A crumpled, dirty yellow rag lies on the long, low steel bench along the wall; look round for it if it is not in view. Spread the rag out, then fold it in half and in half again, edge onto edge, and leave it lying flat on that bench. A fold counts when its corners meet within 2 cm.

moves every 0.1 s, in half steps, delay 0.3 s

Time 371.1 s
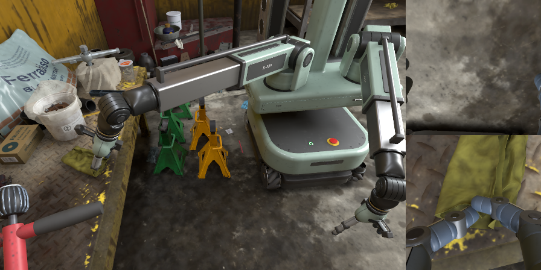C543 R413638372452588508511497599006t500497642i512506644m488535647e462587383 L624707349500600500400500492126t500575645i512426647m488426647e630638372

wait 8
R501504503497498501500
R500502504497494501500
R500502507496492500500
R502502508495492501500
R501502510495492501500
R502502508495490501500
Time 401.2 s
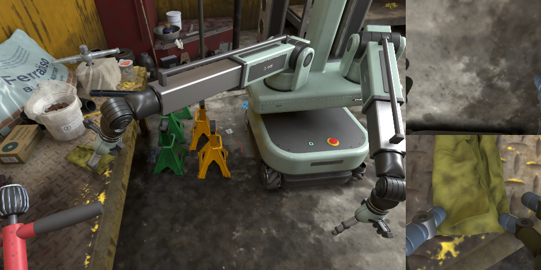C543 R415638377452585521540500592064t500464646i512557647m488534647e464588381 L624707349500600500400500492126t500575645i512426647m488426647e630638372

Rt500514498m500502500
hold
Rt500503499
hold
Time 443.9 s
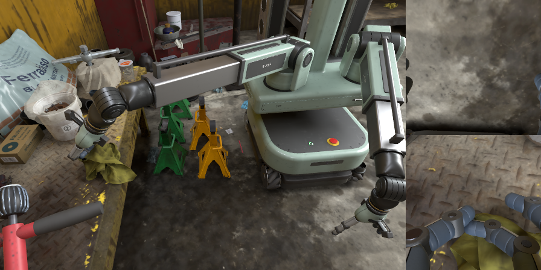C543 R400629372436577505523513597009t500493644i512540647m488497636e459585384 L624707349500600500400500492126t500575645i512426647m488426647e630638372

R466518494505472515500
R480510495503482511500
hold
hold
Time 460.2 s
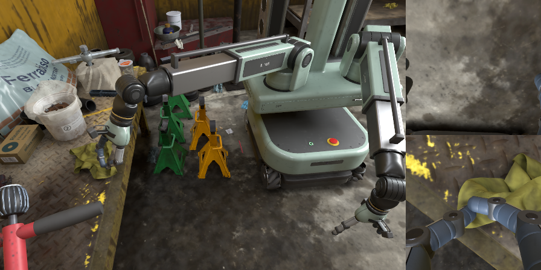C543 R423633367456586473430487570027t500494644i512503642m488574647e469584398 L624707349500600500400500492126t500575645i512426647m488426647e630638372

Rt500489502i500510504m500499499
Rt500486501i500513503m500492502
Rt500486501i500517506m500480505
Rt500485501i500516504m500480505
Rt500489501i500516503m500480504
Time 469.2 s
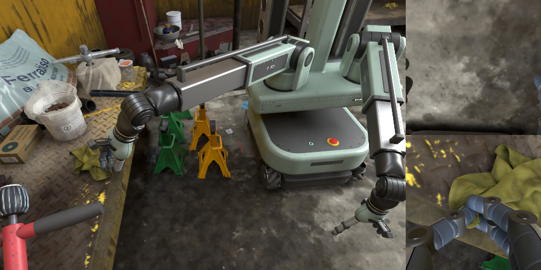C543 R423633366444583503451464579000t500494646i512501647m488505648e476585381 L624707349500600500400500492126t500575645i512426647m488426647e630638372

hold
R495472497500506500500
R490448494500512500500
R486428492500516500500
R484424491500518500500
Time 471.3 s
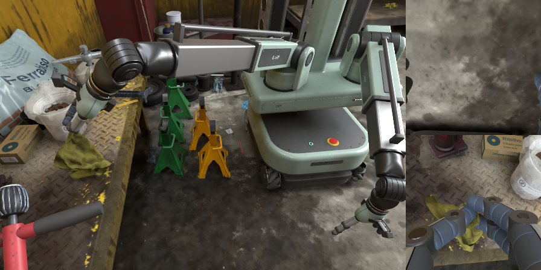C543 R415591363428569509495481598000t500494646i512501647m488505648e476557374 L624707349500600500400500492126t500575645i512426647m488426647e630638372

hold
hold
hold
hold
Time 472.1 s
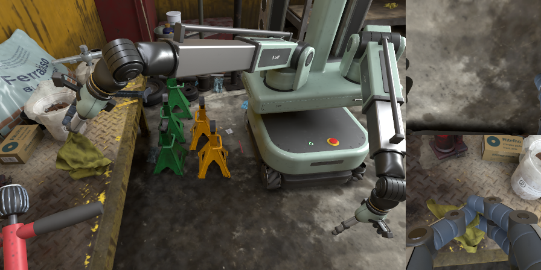C543 R415591363427568509495481598000t500494646i512501647m488505648e477557375 L624707349500600500400500492126t500575645i512426647m488426647e630638372

R509440473488500516500
R510432471487502518500
R511430469483504520500
R512430468480506523500
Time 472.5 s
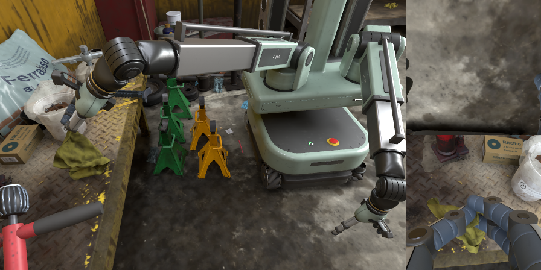C543 R415589362426567508496483598000t500494646i512501647m488505648e478556374 L624707349500600500400500492126t500575645i512426647m488426647e630638372

R511434469479508525500
R513436470479508525500
R510444476481508521500
R509454480484506519500
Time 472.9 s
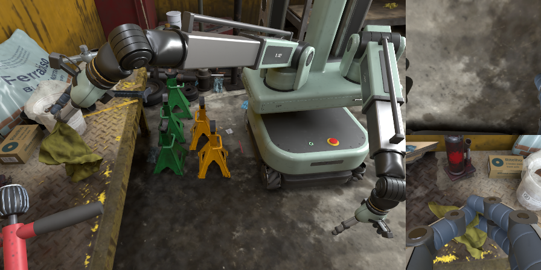C543 R417578357419559504499492600000t500494646i512501647m488505648e482550372 L624707349500600500400500492126t500575645i512426647m488426647e630638372

R505470487
R504484493494502506500
hold
hold
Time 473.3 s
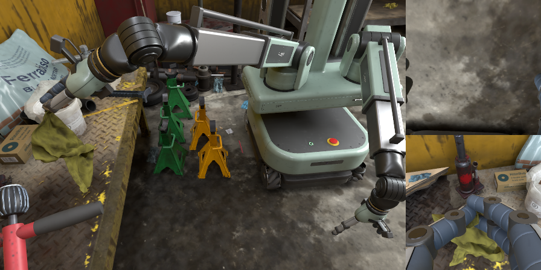C543 R418568352413548502504503600000t500494646i512501647m488505648e487548369 L624707349500600500400500492126t500575645i512426647m488426647e630638372

hold
hold
hold
hold
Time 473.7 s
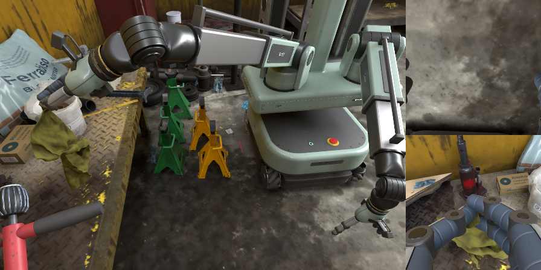C543 R419566351411546501505506600000t500494646i512501647m488505648e488547368 L624707349500600500400500492126t500575645i512426647m488426647e630638372

hold
hold
hold
hold
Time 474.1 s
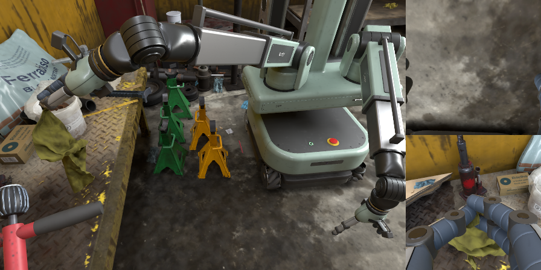C543 R419566351411546501505506600000t500494646i512501647m488505648e488547368 L624707349500600500400500492126t500575645i512426647m488426647e630638372

hold
hold
hold
hold
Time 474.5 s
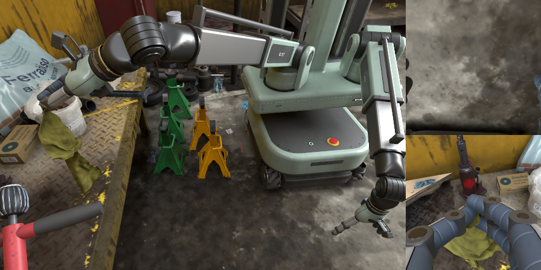C543 R419566352411546501505506600000t500494646i512501647m488505648e488547368 L624707349500600500400500492126t500575645i512426647m488426647e630638372

hold
hold
hold
hold
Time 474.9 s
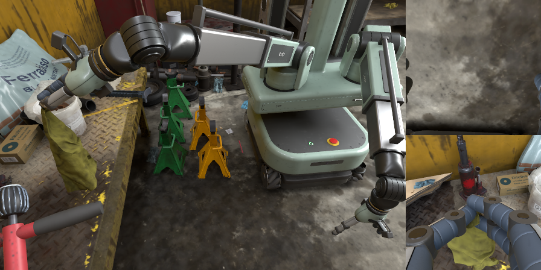C543 R419566352411546501505506600000t500494646i512501647m488505648e488547368 L624707349500600500400500492126t500575645i512426647m488426647e630638372

hold
hold
hold
hold
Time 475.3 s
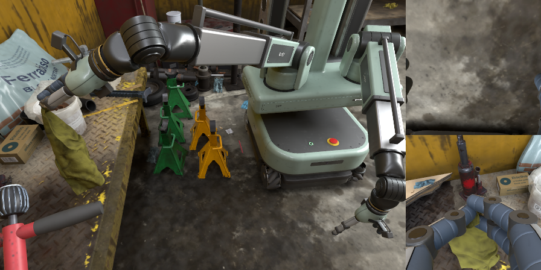C543 R419566352411546501505506600000t500494646i512501647m488505648e488547368 L624707349500600500400500492126t500575645i512426647m488426647e630638372

hold
hold
hold
hold
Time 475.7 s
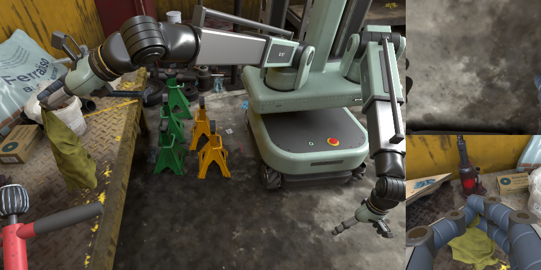C543 R419566352411546501505506600000t500494646i512501647m488505648e488547368 L624707349500600500400500492126t500575645i512426647m488426647e630638372

hold
hold
hold
hold
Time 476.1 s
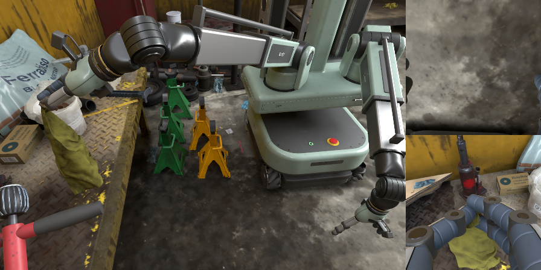C543 R419566352411546501505506600000t500494646i512501647m488505648e488547368 L624707349500600500400500492126t500575645i512426647m488426647e630638372

hold
hold
hold
hold
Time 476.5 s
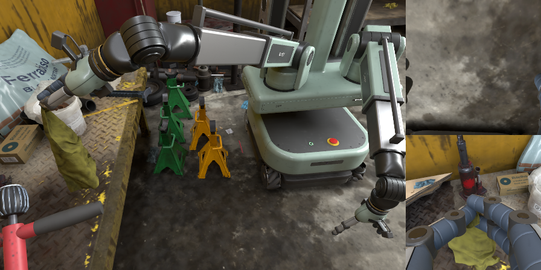C543 R419566352411546501505506600000t500494646i512501647m488505648e488547368 L624707349500600500400500492126t500575645i512426647m488426647e630638372

hold
hold
hold
hold
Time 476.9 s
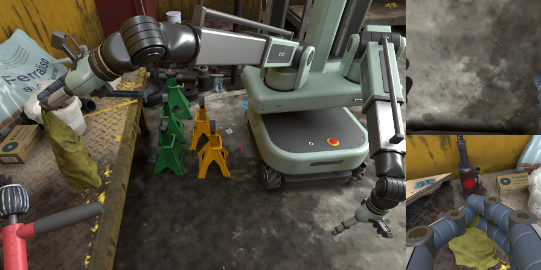C543 R419566352411546501505506600000t500494646i512501647m488505648e488547368 L624707349500600500400500492126t500575645i512426647m488426647e630638372

hold
R496496523499490490500
R493494544499478481500
R487492566498470471500
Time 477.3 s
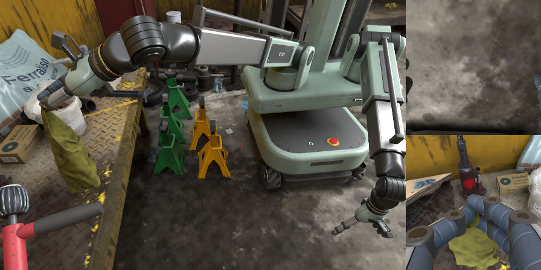C543 R419566352411546501505506600000t500494646i512501647m488505648e488547368 L624707349500600500400500492126t500575645i512426647m488426647e630638372

R487492574497464466500
R485492577496462463500
R487492578496460463500
R487492578496460463500t500511495i500492496m500490496
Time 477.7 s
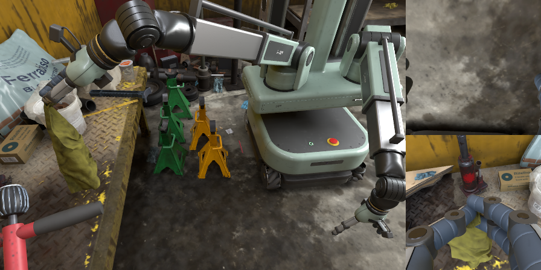C543 R417566357416554493496506600000t500494646i512501647m488505648e485543378 L624707349500600500400500492126t500575645i512426647m488426647e630638372

R489492579498460464500t500513494i500490495m500488495
R489492579505464475500t500514493i500489495m500487494
R490494577514468487500t500515492i500489494m500486493
R491498576523472497500t500511495i500493497m500489496
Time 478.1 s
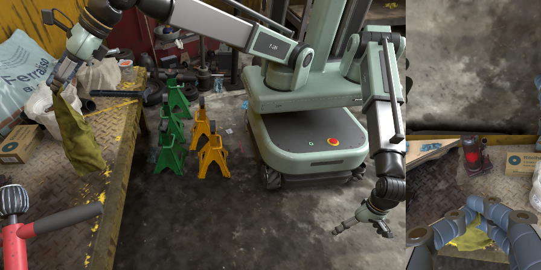C543 R415566370433570475476511596000t500495646i512501647m488505648e474535398 L624707349500600500400500492126t500575645i512426647m488426647e630638372

R492500577529474503500t500509496i500496498m500491496
R493500575530474504500
R493502575529476506500m500491496
R494502566526478503500t500509496
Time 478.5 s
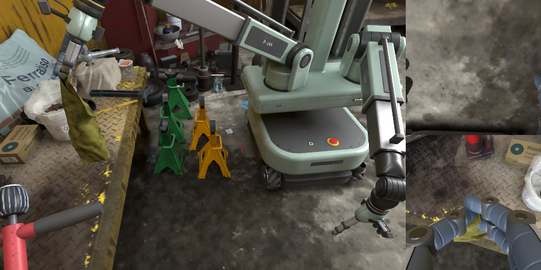C543 R414566383446578468459508591000t500495646i512499646m488505648e466530412 L624707349500600500400500492126t500575645i512426647m488426647e630638372

R494502557521482503500
R495500544517484503500
R499500534515488502500
R500500521
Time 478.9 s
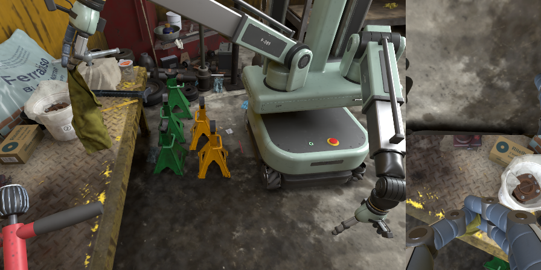C543 R412567395448582474446493584000t500495646i512499646m488505648e464529420 L624707349500600500400500492126t500575645i512426647m488426647e630638372

R501498510
hold
hold
hold
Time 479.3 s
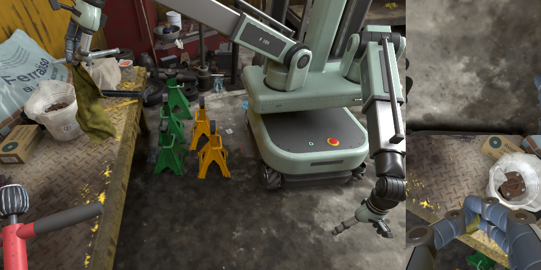C543 R412567401449583477440485578000t500495646i512499646m488505648e463529424 L624707349500600500400500492126t500575645i512426647m488426647e630638372

hold
hold
hold
hold
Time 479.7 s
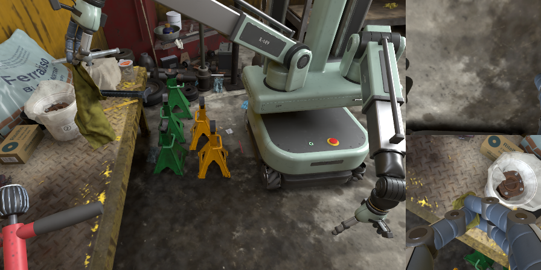C543 R412567402449583478440484578000t500495646i512499646m488505648e462529424 L624707349500600500400500492126t500575645i512426647m488426647e630638372

hold
hold
hold
hold
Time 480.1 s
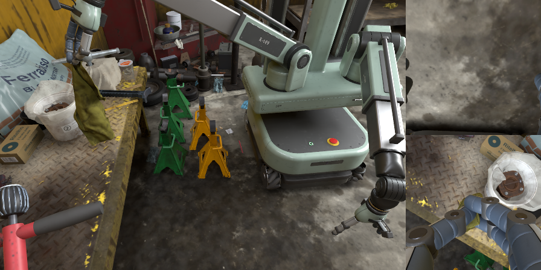C543 R412567402449583478440484578000t500495646i512499646m488505648e462529424 L624707349500600500400500492126t500575645i512426647m488426647e630638372

hold
hold
hold
hold
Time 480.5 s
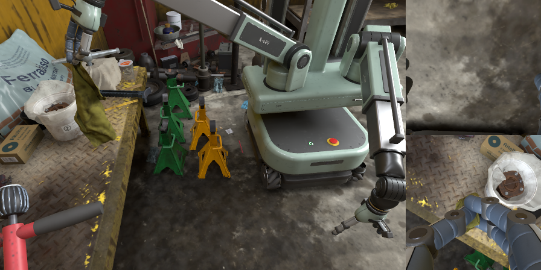C543 R412567402449583478440484578000t500495646i512499646m488505648e462529424 L624707349500600500400500492126t500575645i512426647m488426647e630638372

hold
hold
hold
hold
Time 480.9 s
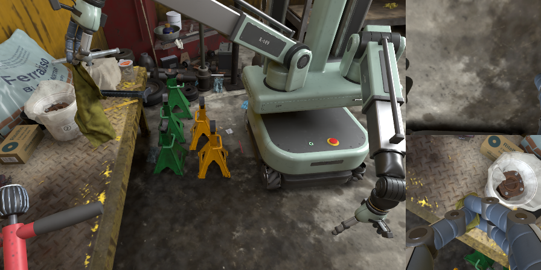C543 R412567402449583478440484578000t500495646i512499646m488505648e462529424 L624707349500600500400500492126t500575645i512426647m488426647e630638372

hold
hold
hold
hold
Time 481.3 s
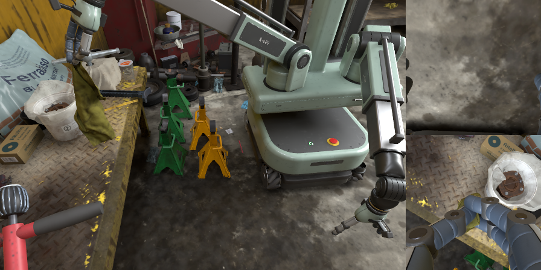C543 R412567402449583478440484578000t500495646i512499646m488505648e462529424 L624707349500600500400500492126t500575645i512426647m488426647e630638372

hold
hold
hold
hold
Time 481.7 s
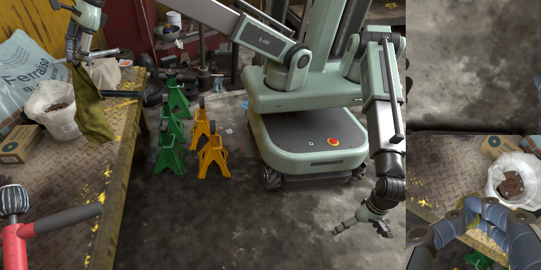C543 R412567402449583478440484578000t500495646i512499646m488505648e462529424 L624707349500600500400500492126t500575645i512426647m488426647e630638372

hold
hold
hold
hold
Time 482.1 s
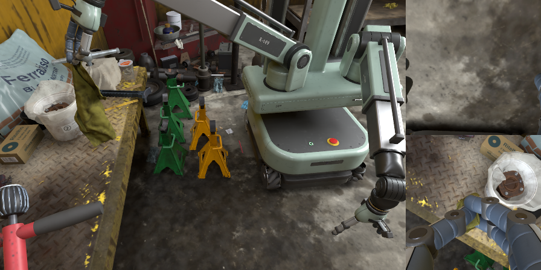C543 R412567402449583478440484578000t500495646i512499646m488505648e462529424 L624707349500600500400500492126t500575645i512426647m488426647e630638372

hold
hold
L479484492500508507500
L459468483498514515500
L440454476497522521500
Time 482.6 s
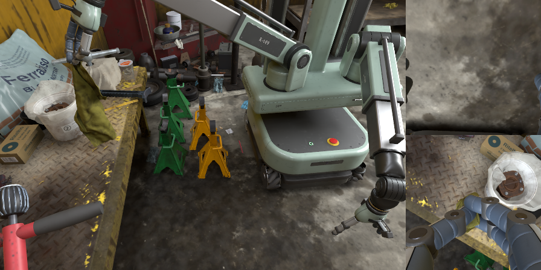C543 R412567402449583478440484578000t500495646i512499646m488505648e462529424 L624707349500600500400500492126t500575645i512426647m488426647e630638372

L430446473495524525500
L423440473496528527500
L418432473494530529500
L416424474492532530500
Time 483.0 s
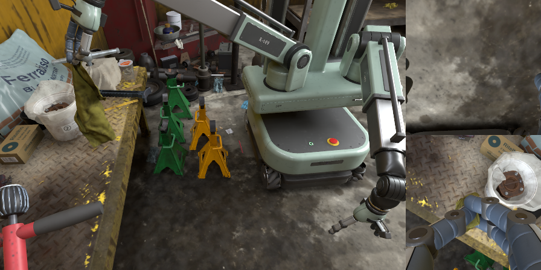C543 R412567402449583478440484578000t500495646i512499646m488505648e462529424 L618703347494600500400494498126t500575645i512426647m488426647e629635370

L411418474489534531500
L410410475488534532500
L407404476486536536500
L406396478483538537500
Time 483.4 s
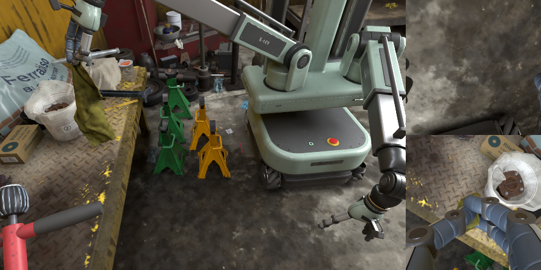C543 R412567402449583478440484578000t500495646i512499646m488505648e462529424 L605693342478598499404478516126t500575645i512426647m488426647e625628366

L405390479483538537500
L406382482481540537500
L409376486478540538500
L410372491475540539500
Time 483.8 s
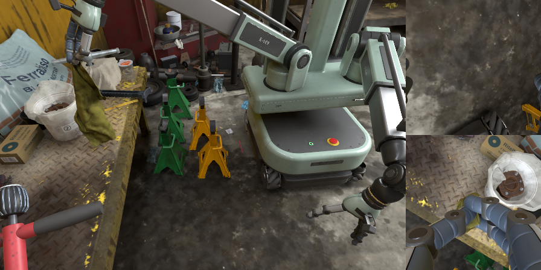C543 R412567402449583478440484578000t500495646i512499646m488505648e462529424 L589677338459591498415463537126t500575645i512426647m488426647e621618363

L412368495474538540500
L415362499472538539500
L418358501471538538500
L423356506470536540500
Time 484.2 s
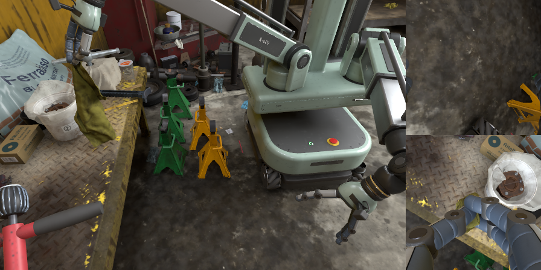C543 R412567402449583478440484578000t500495646i512499646m488505648e462529424 L572657335441581499435453560126t500575645i512426647m488426647e617606360

L428354509470536540500
L434354514468534539500
L439354518468532539500
L445356523466532538500
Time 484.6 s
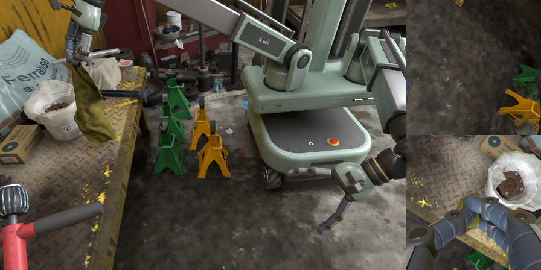C543 R412567402449583478440484578000t500495646i512499646m488505648e462529424 L558633335425566502461454579126t500575645i512426647m488426647e613594358

L449356524466530538500
L457360526467528536500
L462366526469526537500
L467372529470524536500
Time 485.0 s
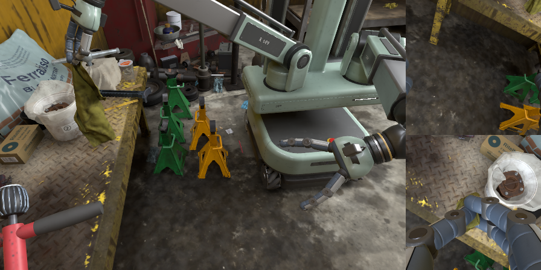C543 R412567402449583478440484578000t500495646i512499646m488505648e462529424 L547609338413549506487464592126t500575645i512426647m488426647e609582357

L473376530471522534500
L477384531473518530500
L483396529477516528500
L488430521483512520500
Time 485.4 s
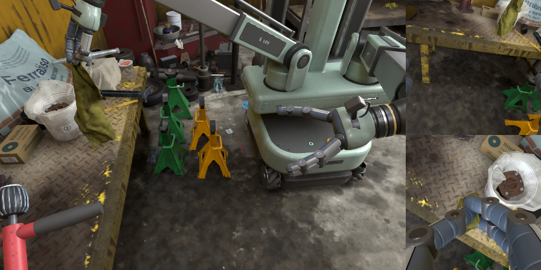C543 R412567402449583478440484578000t500495646i512499646m488505648e462529424 L539586343406532513508482598126t500575645i512426647m488426647e606571357

L496462511
hold
hold
hold
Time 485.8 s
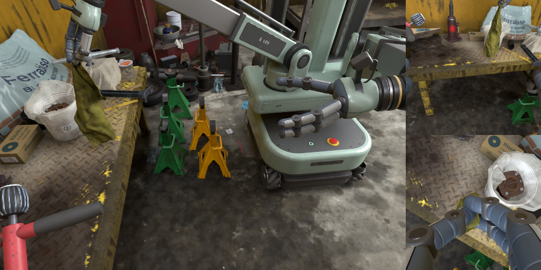C543 R412567402449583478440484578000t500495646i512499646m488505648e462529424 L536568348404519519519498598126t500575645i512426647m488426647e605563358

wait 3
L503496499
hold
hold
R502498504510482503500
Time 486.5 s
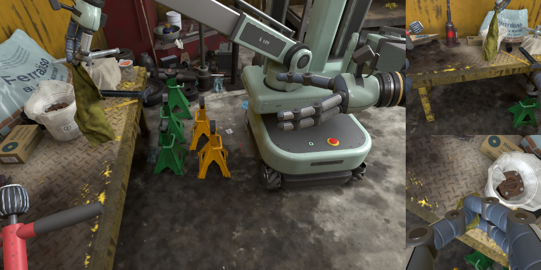C543 R412567402449583478440484578000t500495646i512499646m488505648e462529424 L535567348404518520520500598126t500575645i512426647m488426647e604563358

R506496510521466508500
R505496515529454510500
R507496516531452511500
R507496516531450511500
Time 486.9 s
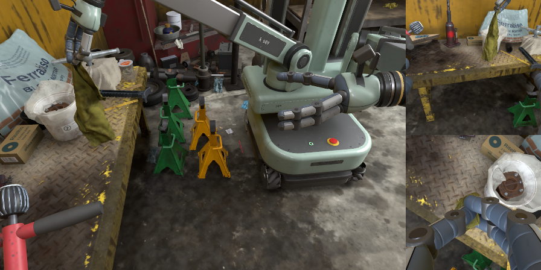C543 R412567402450583477436482575000t500495646i512499646m488505648e462529424 L536566348404518520520500598126t500575645i512426647m488426647e604562358

R507496516531450511500
R507496516532450512500
R507496516532450512500
R507496516533450510500
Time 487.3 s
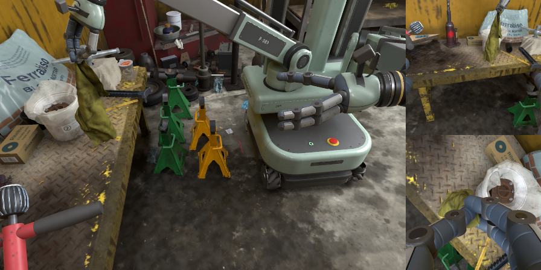C543 R413567405451584478420466550000t500495646i512499646m488505648e463529426 L536566348404518520520500598126t500575645i512426647m488426647e605562358

R507496516532450509500
R505498515532450509500
R505498515530450508500
R504498516530450508500
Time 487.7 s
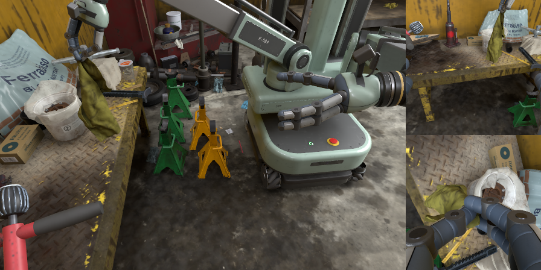C543 R414567407451585480413454517000t500495646i512499646m488505648e463528428 L536566348404518520520500598126t500575645i512426647m488426647e604562358

R504498516530448508500
R504498516532448509500
R504498516532448509500
R504498516532446509500
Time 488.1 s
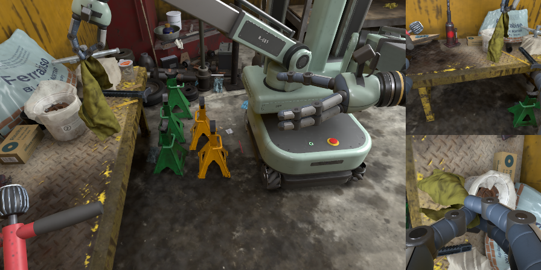C543 R414567410453586481415450483000t500495646i512499646m488505648e463528429 L536566348404518520520500598126t500575645i512426647m488426647e604562358

R504498516532444509500
R503498515533440510500
R503498515534440509500
R502500517534438509500
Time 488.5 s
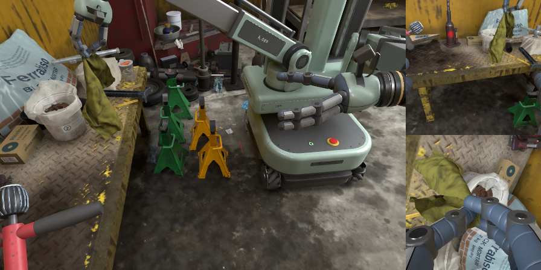C543 R415567413454587482428452450000t500495646i512499646m488505648e463527431 L536566348404518520520500598126t500575645i512426647m488426647e604562358

R503500515533442508500
R503498511522458506500
R501498505512478503500
R501496503
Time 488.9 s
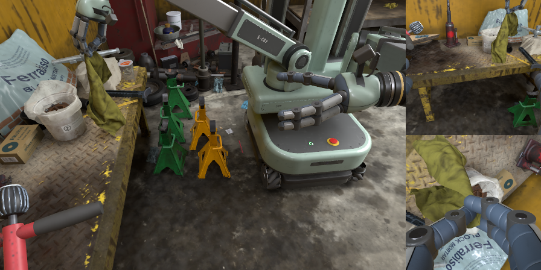C543 R415568416455588484454462420000t500495646i512499646m488505648e462527433 L536566348404518520520500598126t500575645i512426647m488426647e604562358

hold
hold
hold
hold
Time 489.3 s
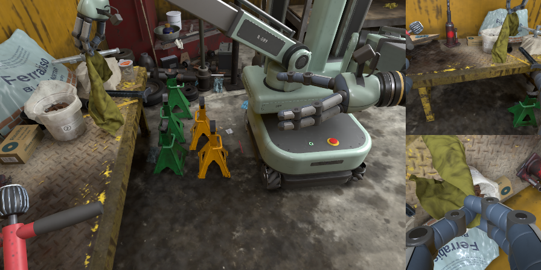C543 R415568417456589484466467412000t500495646i512499646m488505648e462527433 L536566348404518520520500598126t500575645i512426647m488426647e604562358

hold
hold
hold
hold
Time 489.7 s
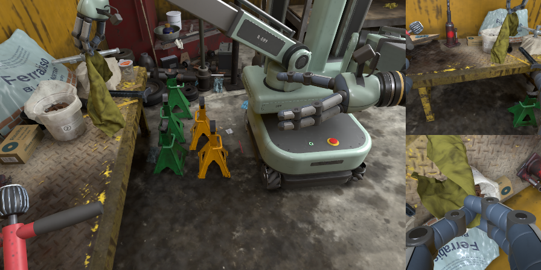C543 R415568417456589484466468412000t500495646i512499646m488505648e462527433 L536566348404518520520500598126t500575645i512426647m488426647e604562358

hold
hold
hold
hold
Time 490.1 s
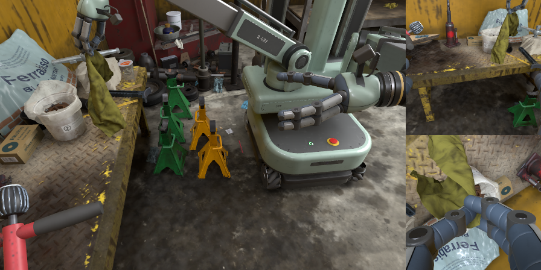C543 R415568417456589484466467412000t500495646i512499646m488505648e462527433 L536566348404518520520500598126t500575645i512426647m488426647e604562358

hold
hold
hold
hold
